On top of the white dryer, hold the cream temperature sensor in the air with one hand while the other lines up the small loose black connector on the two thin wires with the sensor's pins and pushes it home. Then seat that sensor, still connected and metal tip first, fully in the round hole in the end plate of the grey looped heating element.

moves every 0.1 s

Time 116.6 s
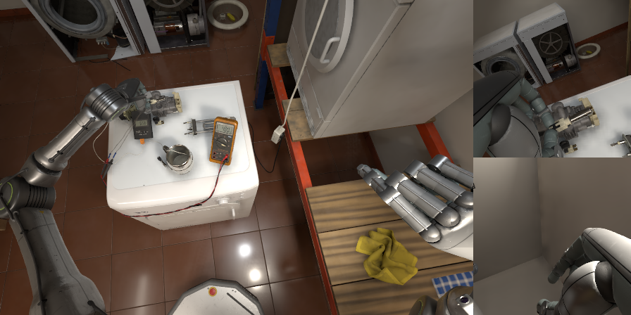C568 R545585279447536576432428487014t518533648i518579649m507552588r488548578l475547571e605660216 L421691380520598509528503404000t520455627i522435629m508447575r488449567l474450561e360664289

R501479498e498481501 Le504497499
R501482498e498483501 Le504496499
R500484498e498486501 L500498498e504498499
R500487498e498488501 Le504499500
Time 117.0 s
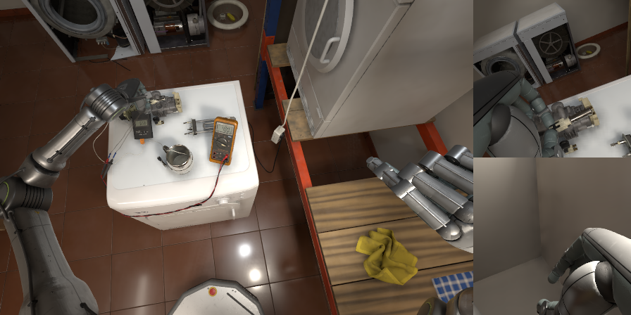C568 R545579279447536576432428487014t518533648i518579649m507552588r488548578l475547571e605653216 L421691380520598509528503404000t520455627i522435629m508447575r488449567l474450561e360661288

R500489498 L500497498
R501492498e498493501 Le504501501
R501495498
hold
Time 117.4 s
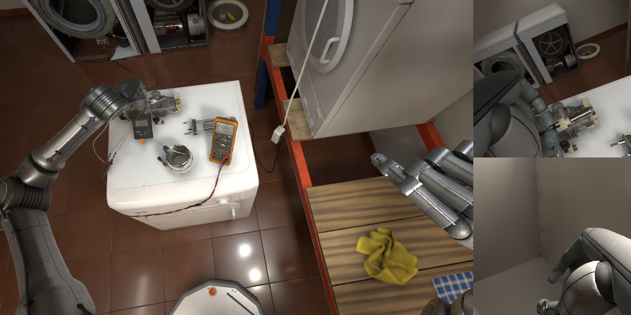C568 R545577279447536576432428487014t518533648i518579649m507552588r488548578l475547571e605651215 L421691380520598509528503404000t520455627i522435629m508447575r488449567l474450561e360660287

hold
hold
L504502500500500502500
R500498497 L509506502500500504500
L517512505500501506500
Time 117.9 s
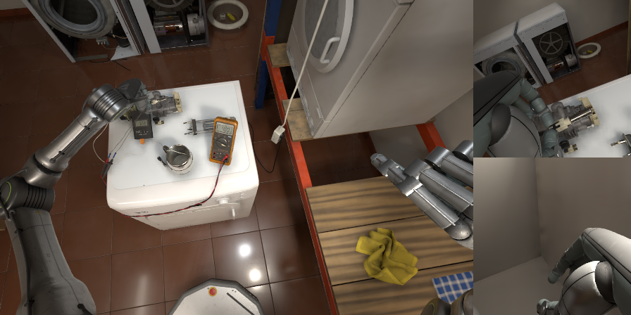C568 R545576279447536576432428487014t518533648i518579649m507552588r488548578l475547571e605651215 L422692380518598509527504404000t520455627i522435629m508447575r488449567l474450561e362663288

L523516507501501507500
L528521508501501509500
L530523508500501510500
L530525508500501510500
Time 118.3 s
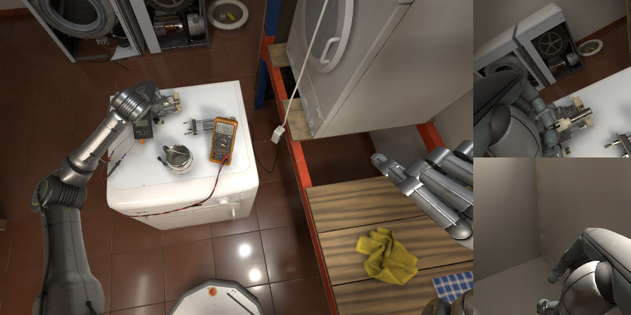C568 R545576279447536576432428487014t518533648i518579649m507552588r488548578l475547571e605651215 L431699384508599509526507404000t520455627i522435629m508447575r488449567l474450561e377677293

L529526508501501509500
L527529507501500509500
L526529506501500509500
R500499498 L525530505501501508500
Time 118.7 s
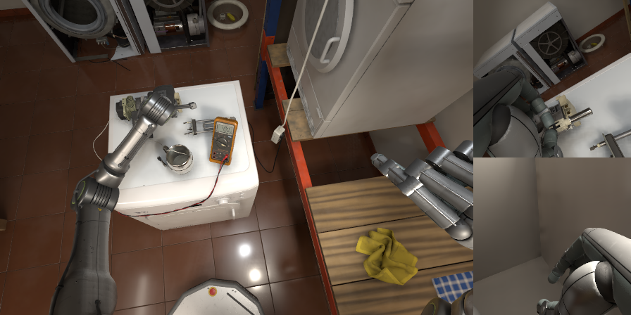C568 R545576279447536576432428487014t518533648i518579649m507552588r488548578l475547571e605651216 L439708387499600509524509403000t520455627i522435629m508447575r488449567l474450561e394690295

L524529505501501508500
L521526504501501507500
L518521503501500506500
L513517502501500504500
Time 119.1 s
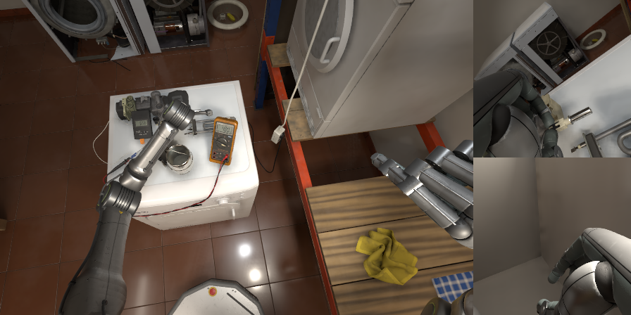C568 R545577279447536576432428487014t518533648i518579649m507552588r488548578l475547571e605651216 L447720389489599510522512403000t520455627i522435629m508447575r488449567l474450561e407698294

L510512501501500503500
L506506500
hold
hold
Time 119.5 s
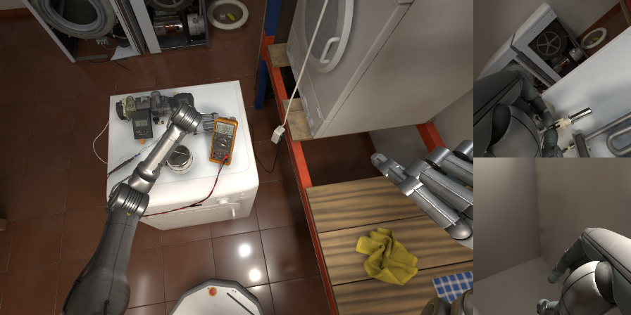C568 R545576279447536576432428487014t518533648i518579649m507552588r488548578l475547571e605651216 L450724390487599510522513403000t520455627i522435629m508447575r488449567l474450561e412701293

hold
hold
hold
L499498499
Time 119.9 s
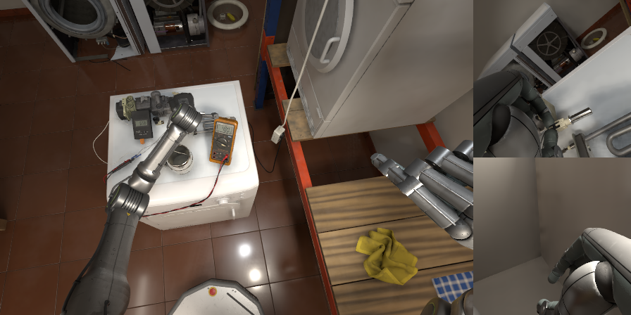C568 R545576279447536576432428487014t518533648i518579649m507552588r488548578l475547571e605651216 L450724390487599510522513403000t520455627i522435629m508447575r488449567l474450561e412701293

hold
L499498499
hold
hold
L495501497500500499500
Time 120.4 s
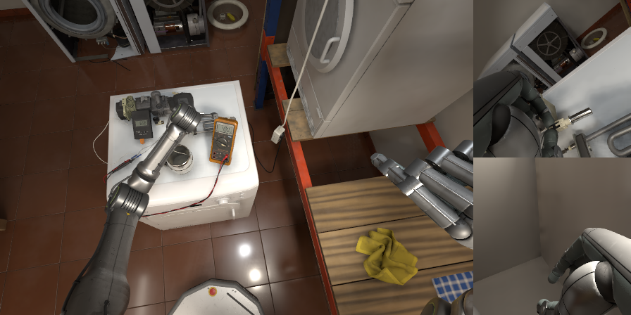C568 R545576279447536576432428487014t518533648i518579649m507552588r488548578l475547571e605651216 L450724390487599510522513403000t520455627i522435629m508447575r488449567l474450561e411700293

L488505494500500497500
L480510491501500495500
L475514489501500493500
L470517488501499493500
